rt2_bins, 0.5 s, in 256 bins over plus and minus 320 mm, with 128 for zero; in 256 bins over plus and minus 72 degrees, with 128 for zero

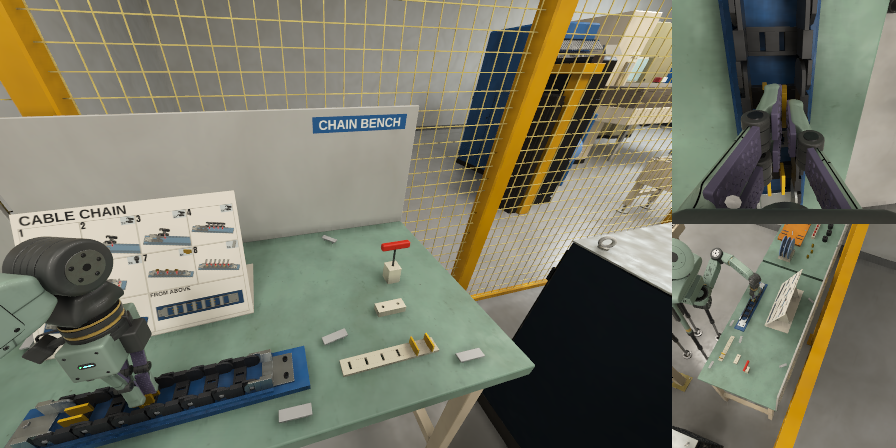R 537 204 62, -12 1 -99, -99 10 12, 3. Base. Head -20 31. Camera 240 -31 503, 80 -29 -52, -34 -94 0

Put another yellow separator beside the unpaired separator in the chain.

0 128 128 126 128 128 128 254 128 128 128 128 128
